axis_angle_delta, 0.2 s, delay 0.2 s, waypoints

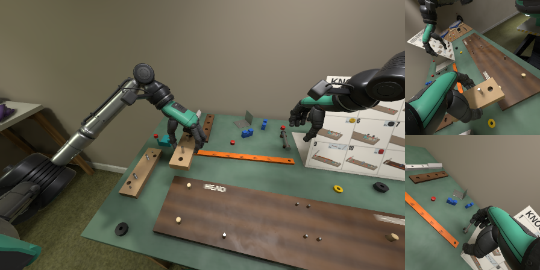R 533 -191 151, 0 -1 -100, 97 25 0, 52, tips 15 13 124, 21 80 125, 4 80 125, -12 81 122, -28 83 110. L 437 141 116, -21 -2 -98, 1 100 -3, 52, tips 15 -13 124, 23 -80 126, 6 -80 126, -10 -43 56, -22 -42 51. Base. Head 12 34. Camera 148 18 438, 72 17 -67, 21 -98 -3

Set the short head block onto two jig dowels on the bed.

right position: 0.0 0.0 0.0; gripper: 5.2; thumb: 0.0 0.0 0.0; index: 0.0 0.0 0.0; middle: 0.0 0.0 0.0; ring: 0.0 0.0 0.0; little: 0.0 0.0 0.0
left position: 0.1 0.0 0.1; rotation: -0.31 0.02 0.95 0.7; gripper: 3.6; thumb: 0.1 -1.2 -0.1; index: 0.0 0.6 0.0; middle: -0.1 0.8 -0.2; ring: 0.0 0.1 0.0; little: 0.1 0.1 0.1
base: -2.7 -0.2 0.0
head: -0.1 0.0
